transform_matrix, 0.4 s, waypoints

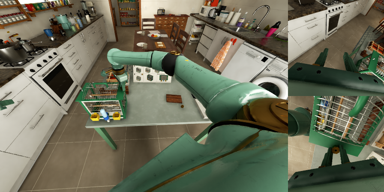R 581 -178 259, 0 0 -100, 100 4 0, 22. L 628 331 375, 82 0 -57, 0 -100 1, 50. Base. Head -33 47. Camera 104 -43 694, 57 -36 -74, -54 -84 0
right matrix: -0.039 0.999 0.002 0.581 0.999 0.039 -0.001 -0.178 -0.001 0.002 -1.000 0.259; gripper: 0.022
left matrix: 0.568 0.005 0.823 0.628 0.009 -1.000 0.000 0.331 0.823 0.007 -0.568 0.375; gripper: 0.050
base: 0.000 0.000 0.000
head: -0.568 0.827

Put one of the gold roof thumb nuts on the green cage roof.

right matrix: -0.039 0.999 0.001 0.580 0.999 0.039 -0.001 -0.178 -0.001 0.001 -1.000 0.260; gripper: 0.034
left matrix: 0.567 0.005 0.823 0.627 0.009 -1.000 0.000 0.331 0.823 0.007 -0.567 0.375
